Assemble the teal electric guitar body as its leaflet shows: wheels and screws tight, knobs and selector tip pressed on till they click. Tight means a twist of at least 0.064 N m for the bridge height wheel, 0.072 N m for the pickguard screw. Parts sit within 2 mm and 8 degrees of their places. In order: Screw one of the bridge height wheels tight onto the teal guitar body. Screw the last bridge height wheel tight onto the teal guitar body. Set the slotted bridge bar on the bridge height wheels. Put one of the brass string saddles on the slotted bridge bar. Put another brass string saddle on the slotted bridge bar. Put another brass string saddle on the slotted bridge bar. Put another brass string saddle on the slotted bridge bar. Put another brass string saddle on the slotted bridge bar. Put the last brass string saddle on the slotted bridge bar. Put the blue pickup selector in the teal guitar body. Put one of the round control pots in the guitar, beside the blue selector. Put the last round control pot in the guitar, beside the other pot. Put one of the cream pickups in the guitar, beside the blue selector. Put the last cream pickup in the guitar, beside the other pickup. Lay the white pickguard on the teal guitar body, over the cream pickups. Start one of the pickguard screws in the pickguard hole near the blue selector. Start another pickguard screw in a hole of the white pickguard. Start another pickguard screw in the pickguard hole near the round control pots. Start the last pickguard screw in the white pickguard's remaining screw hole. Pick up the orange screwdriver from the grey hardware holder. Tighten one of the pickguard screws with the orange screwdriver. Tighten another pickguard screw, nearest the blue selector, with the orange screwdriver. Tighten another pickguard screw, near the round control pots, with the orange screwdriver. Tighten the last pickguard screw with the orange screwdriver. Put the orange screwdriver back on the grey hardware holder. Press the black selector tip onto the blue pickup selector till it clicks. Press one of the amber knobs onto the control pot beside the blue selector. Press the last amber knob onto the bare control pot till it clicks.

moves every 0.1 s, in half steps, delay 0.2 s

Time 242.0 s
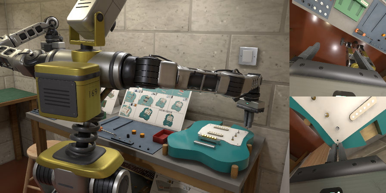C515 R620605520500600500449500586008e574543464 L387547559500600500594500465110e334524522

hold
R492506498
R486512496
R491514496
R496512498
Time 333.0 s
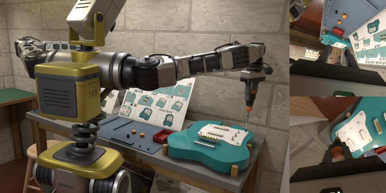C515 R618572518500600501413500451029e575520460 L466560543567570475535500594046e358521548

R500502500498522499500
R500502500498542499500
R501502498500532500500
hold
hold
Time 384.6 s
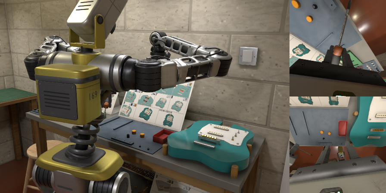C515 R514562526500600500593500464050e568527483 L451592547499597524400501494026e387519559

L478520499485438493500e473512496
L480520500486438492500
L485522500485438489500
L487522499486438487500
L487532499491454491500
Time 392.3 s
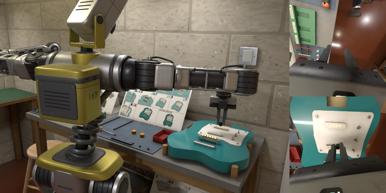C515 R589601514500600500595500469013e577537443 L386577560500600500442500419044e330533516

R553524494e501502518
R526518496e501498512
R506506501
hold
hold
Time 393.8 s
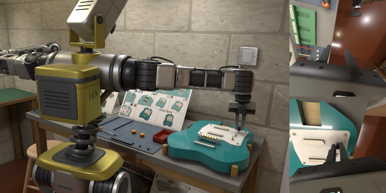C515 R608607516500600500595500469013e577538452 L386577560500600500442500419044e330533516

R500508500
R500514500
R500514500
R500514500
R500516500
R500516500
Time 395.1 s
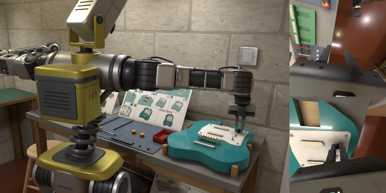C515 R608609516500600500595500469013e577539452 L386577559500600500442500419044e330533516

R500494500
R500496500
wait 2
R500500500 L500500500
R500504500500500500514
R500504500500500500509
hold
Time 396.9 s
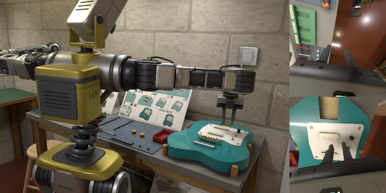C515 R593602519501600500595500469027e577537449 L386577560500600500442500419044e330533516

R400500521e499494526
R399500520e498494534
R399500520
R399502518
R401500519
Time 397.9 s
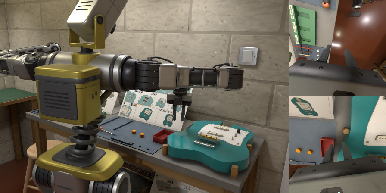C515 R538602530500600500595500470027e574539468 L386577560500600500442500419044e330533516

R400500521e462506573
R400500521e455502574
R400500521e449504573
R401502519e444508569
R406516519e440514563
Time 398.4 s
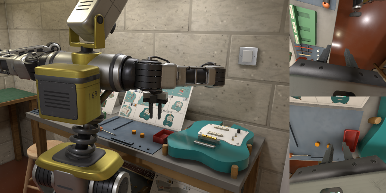C515 R510602535501600500595499470029e564541489 L386577560500600500442500419044e330533516

R417532517501500503505
R448548509
R479554503500500500496
R496536500
hold
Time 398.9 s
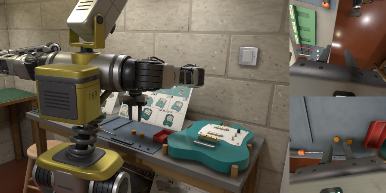C515 R488608540500600500595500470034e550545504 L386577560500600500442500419044e330533516

R500500500
hold
hold
R500524500
R500546500
R500550500
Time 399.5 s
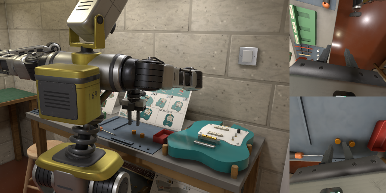C515 R487613540500600500595500470030e548548504 L386577560500600500442500419044e330533516

R500538500
R500522500
hold
hold
R500498500502498501470
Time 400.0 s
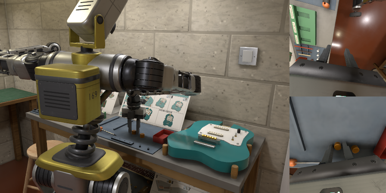C515 R487623540500600500595500470030e547553504 L386577560500600500442500419044e330533516

hold
R502500501500500500500
hold
R500500500
hold
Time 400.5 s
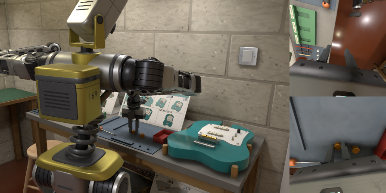C515 R487623540500600500596500470021e547553503 L386577560500600500442500419044e330533516

hold
R500470500
R500438500
R504416500
R513410495
R542428484
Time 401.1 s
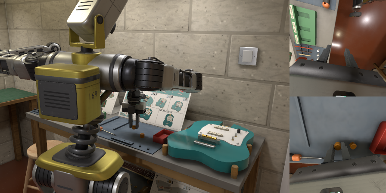C515 R487614540500600500595500470021e548550504 L386577560500600500442500419044e330533516

R573456474
R591480469
R596494467e564484423
R599500466e557486418
R599502466e550492415
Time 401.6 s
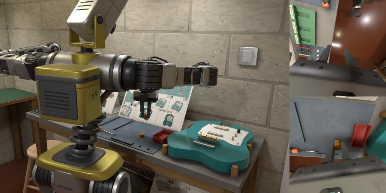C515 R504600534500600500595500470021e560541494 L387577560500600500442500419044e330533516

R599502466e545490411
R599500466
R599500466
R599500466
R598500468
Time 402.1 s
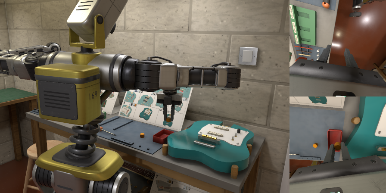C515 R531600525499600500596501470021e574538470 L386577560500600500442500419044e330533516

R598500468
R599500466
R599500466
R598500468
R598500468
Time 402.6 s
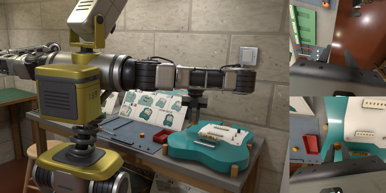C515 R558600515500600500595500470021e577537448 L386577560500600500442500419044e330533516

R599500466
R597500465
R597498465
R596502469
R575514475
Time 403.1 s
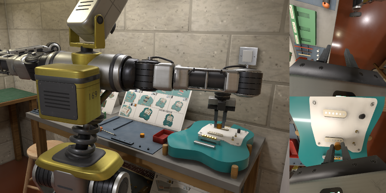C515 R585600506499600500595501470021e576536436 L386577560500600500442500419044e330533516

R552524482
R527518490
R508506497
hold
hold
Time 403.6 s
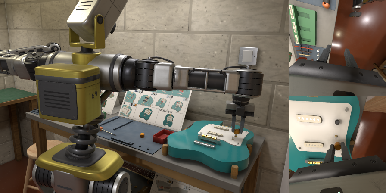C515 R600604501500600500596500470021e576536434 L386577560500600500442500419044e330533516

hold
R504502515
R507506527
R507508527e506500531
R505508518e502496519
R503508508
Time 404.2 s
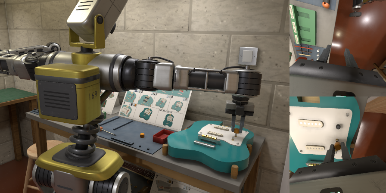C515 R601605504500600500595500470021e577537437 L386577560500600500442500419044e330533516

R499510502
hold
hold
R501500498
hold
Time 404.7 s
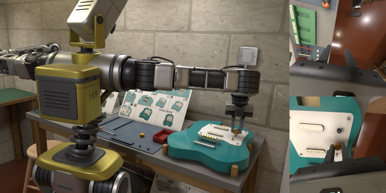C515 R602606506500600500595500470021e577536440 L386577560500600500442500419044e330533516

hold
hold
R500506500
R500514500
R500514500
R500510500
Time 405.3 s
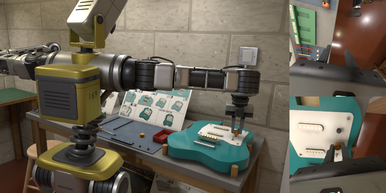C515 R602607506500600500595500470021e577537440 L386577560500600500442500419044e330533516

R500508500
R500512500
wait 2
R500506500
R500502500
R500496500
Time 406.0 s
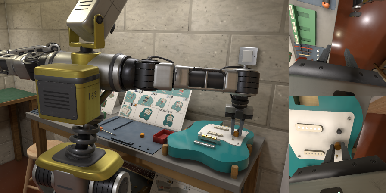C515 R602609506500600500595500470021e577537440 L386577560500600500442500419044e330533516

R500492500
hold
hold
R500500500
R500504500500500500515
R500504500500500500509
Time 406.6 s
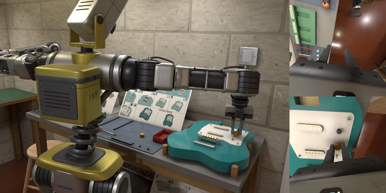C515 R602608506500600500595500470021e577537440 L387577560500600500442500419044e330533516

hold
hold
R498496499
R493474501
R483454503
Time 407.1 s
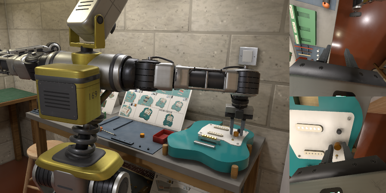C515 R602609506500600500595500470030e577537440 L386577560500600500442500419044e330533516

R449464512
R414486520
R397498523
R394500524
R396500525
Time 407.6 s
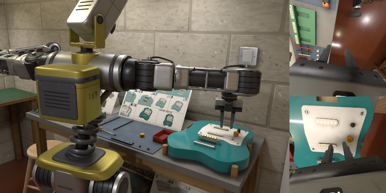C515 R588602509500600500595500470030e577536438 L386577560500600500442500419044e330533516

R396500525
R397500523e501502540
R395500522e501500547
R395500522e498500558
R397502523
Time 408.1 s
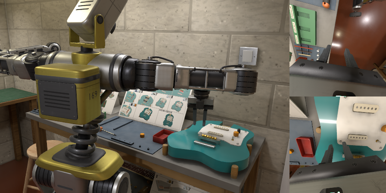C515 R559602516500600500595500470030e577537445 L386577560500600500442500419044e330533516

R398500526
R397500523
R395500522
R394500524
R396500525500502500500
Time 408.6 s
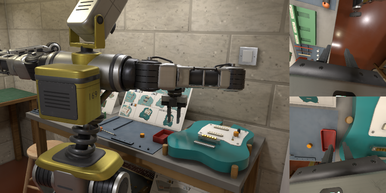C515 R531602522500600500595500470030e575538464 L386577560500600500442500419044e330533516

R399502524e458508586
R401514523e451512583
R411530521e450522572
R444548512e466528541
R476556504
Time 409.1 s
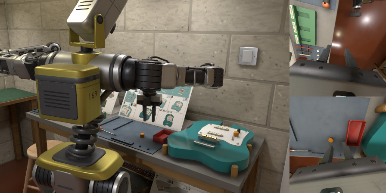C515 R503604529500600500595500469030e564542488 L386577560500600500442500419044e330533516

R495538502
hold
R500500500
hold
hold
R500524500
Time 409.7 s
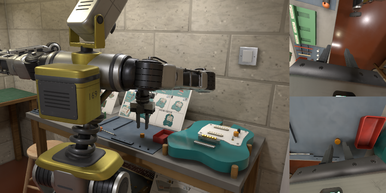C515 R498613530500600500595500469030e559547494 L386577560500600500442500419044e330533516

R498546499
R498548499
R500538500
R500522500
hold
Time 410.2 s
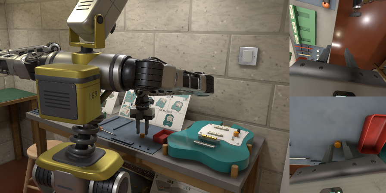C515 R497621530500600500595500469030e558551494 L386577560500600500442500419044e330533516

hold
R500500500500500500470
hold
hold
hold
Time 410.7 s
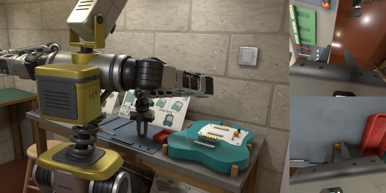C515 R497623530500600500595500469021e557553494 L386577560500600500442500419044e330533516

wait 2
R500472500
R502440501
R503418499
R509412495
R537428486
R567452473e549462441
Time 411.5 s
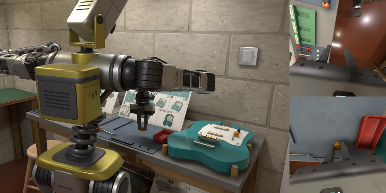C515 R498612530500600500595500469021e559547494 L386577560500600500442500419044e330533516

R586476465
R592494463
R594500464
R594500464
R593500461
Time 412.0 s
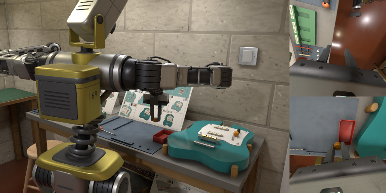C515 R515600523500600500595500469021e571539477 L386577560500600500442500419044e330533516

R593500461
R594500464
R594500464
R593500461
R593500461
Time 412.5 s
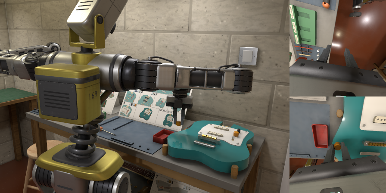C515 R541600512500600500595500470021e577537450 L386577560500600500442500419044e330533516

R594500464500500500500
R594500464
R594500464
R594500464
R594500464
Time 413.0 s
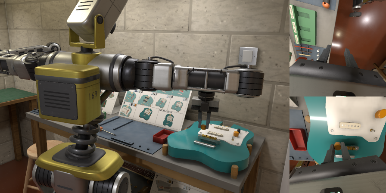C515 R567600502499600500595501469021e576535431 L386577560500600500442500419044e330533516

R589502464
R571514471
R547524480
R524518491
hold
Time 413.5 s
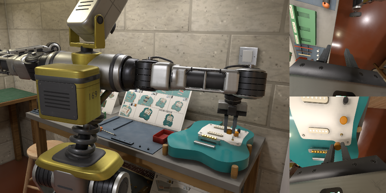C515 R590602492499600500595501469021e573534423 L386577560500600500442500419044e330533516

hold
hold
hold
R504502515
R507506527
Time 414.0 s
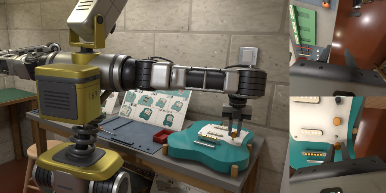C515 R593604491500600500595500469021e573534423 L386577560500600500442500419044e330533516

R508508526
R506508516
R503508508
R499510502
hold
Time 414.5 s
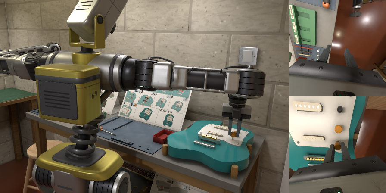C515 R595605496500600500595500469021e575535428 L386577560500600500442500419044e330533516

R500502500
hold
hold
R500506500
R500512500
R500514500
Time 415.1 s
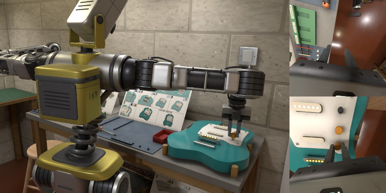C515 R595607496500600500595500469021e575535429 L386577560500600500442500419044e330533516

R500512500
R500510500
R500510500
R500512500
hold
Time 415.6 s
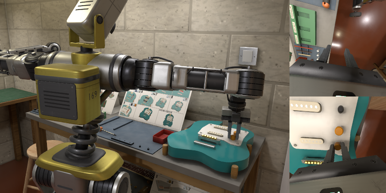C515 R595609496500600500595500469021e575536429 L386577560500600500442500419044e330533516

hold
R500506500
R500502500
R500496500
R500492500
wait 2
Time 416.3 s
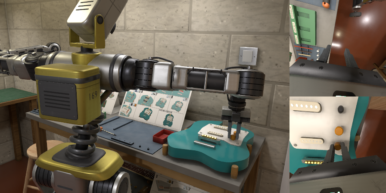C515 R595609496500600500595500469021e575536429 L386577560500600500442500419044e330533516

R500500500
R500504500500500500515
R500504500500500500509
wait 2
R500496500
R500476500
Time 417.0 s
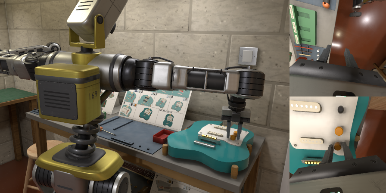C515 R595609496500600500595500469030e575536429 L386577560500600500442500419044e330533516

R500450500
R498428504
R495416511500500500523
R489420524
R484430535497500501540
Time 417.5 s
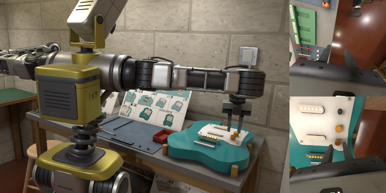C515 R595599497500600500595500469030e575535428 L386577560500600500442500419044e330533516

R478440547497500501531e509490544 Le500500500
R475448555500500500531e508486550
R476456553
R480466544
R488480525
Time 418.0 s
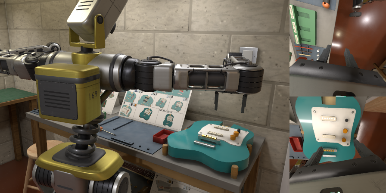C515 R590580507500600500595500469105e577532436 L386577560500600500442500419044e330533516

R496494509
hold
hold
hold
hold
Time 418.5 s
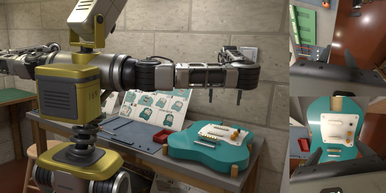C515 R587575513500600500595500469105e577531443 L386577560500600500442500419044e330533516

hold
hold
hold
hold
hold
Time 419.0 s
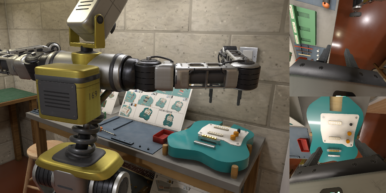C515 R587576513500600500595500469105e577531442 L386577560500600500442500419044e330533516

done
